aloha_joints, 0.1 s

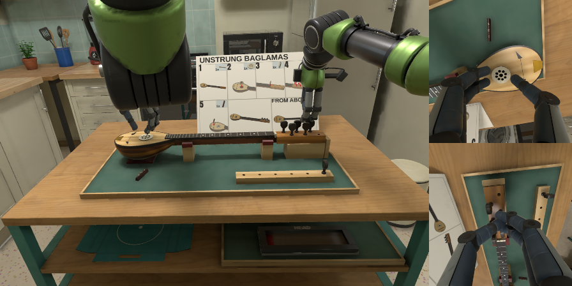R joints -20 16 83 -14 -62 -158, 607 -51 1014, 0 0 -100, -100 -1 0, 0, tips 0 1 142, 12 0 144, -12 0 144. L joints 14 20 77 -33 -74 -122, 600 411 1005, 0 0 -100, 35 94 0, 34, tips 0 26 145, 12 -25 146, -12 -25 147. Torso joints 828. Base. Camera -102 162 1289, 90 6 -44, 4 -100 -5
[0.245, 0.343, 1.339, -0.582, -1.287, -2.124, 0.27, 0.000, 0.026, 0.145, 0.012, -0.025, 0.146, -0.012, -0.025, 0.147, -0.356, 0.278, 1.457, -0.252, -1.077, -2.752, 0.00, 0.000, 0.001, 0.142, 0.012, 0.000, 0.144, -0.012, 0.000, 0.144, 0.828, 0.000, 0.000, 0.000]

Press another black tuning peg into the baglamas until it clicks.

[0.245, 0.342, 1.340, -0.582, -1.286, -2.125, 0.27, 0.000, 0.026, 0.145, 0.012, -0.025, 0.146, -0.012, -0.025, 0.147, -0.355, 0.278, 1.479, -0.249, -1.098, -2.759, 0.00, 0.000, -0.003, 0.142, 0.012, 0.005, 0.144, -0.012, 0.004, 0.144, 0.828, 0.000, 0.000, 0.000]
